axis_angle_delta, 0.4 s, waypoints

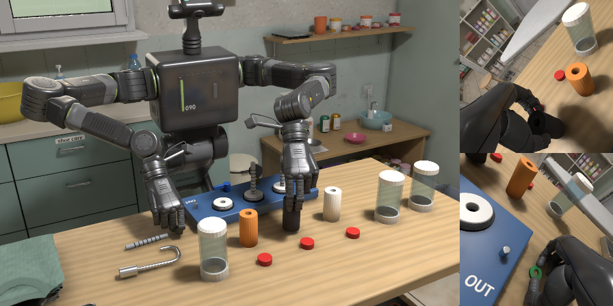R 521 -248 -3, 0 0 -100, 100 7 0, 9, tips 18 30 106, 18 63 108, 6 44 65, -10 41 58, -22 41 52. L 655 5 82, 0 0 -100, -93 38 0, 34, tips 16 -19 125, 24 -68 125, 6 -69 125, -10 -43 56, -22 -42 51. Camera 1400 -473 576, -85 37 -39, 41 91 -3

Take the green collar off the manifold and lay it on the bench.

right position: 0.0 0.0 -0.1; rotation: -0.27 0.55 0.79 0.1; gripper: 0.0; thumb: 0.0 0.2 -0.1; index: 0.1 -0.5 -0.2; middle: 0.0 0.0 0.0; ring: 0.0 0.0 0.0; little: 0.0 0.0 0.0
left position: 0.0 -0.1 -0.6; gripper: 2.0; thumb: 0.0 -1.9 -0.4; index: -0.1 0.8 -0.2; middle: 0.0 1.1 -0.4; ring: 0.0 0.0 0.0; little: 0.0 0.0 0.0
